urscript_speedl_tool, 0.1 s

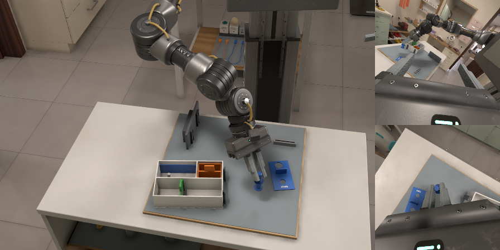R 130 952 790, 29 84 -47, -85 -1 -53, 13. L 474 773 1052, -99 7 -13, -14 -27 95, 110. Camera 1918, -4 69 72, 100 6 0

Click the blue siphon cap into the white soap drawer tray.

speedl(in_tool([-0.019, 0.098, -0.183, 0.00, 0.00, 0.00]), a=5) # right
rq_move(255) # right
speedl(in_tool([0.000, 0.000, 0.000, 0.00, 0.00, 0.00]), a=5) # left
rq_move(0) # left
